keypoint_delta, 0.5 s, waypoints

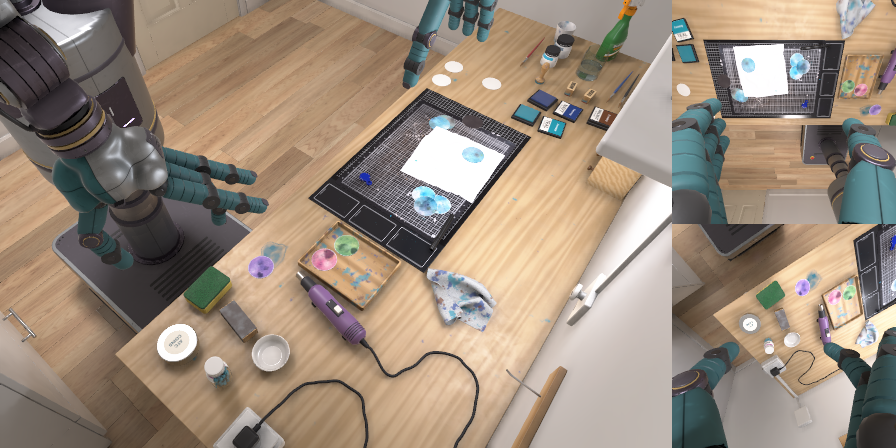R -284 659 452, 21 98 0, 91 -20 37, 150, tips 0 -95 233, 37 161 210, 0 83 235, -37 161 210. L 228 577 877, 0 100 0, -63 0 -78, 202, tips 0 120 232, 37 -117 234, 0 -117 234, -37 -117 234. Camera 976, 0 81 58, 100 0 0

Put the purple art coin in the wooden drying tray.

R476621585537512542528467431t500506499i500503497m500497500r500503497 L500500500500500500500499500
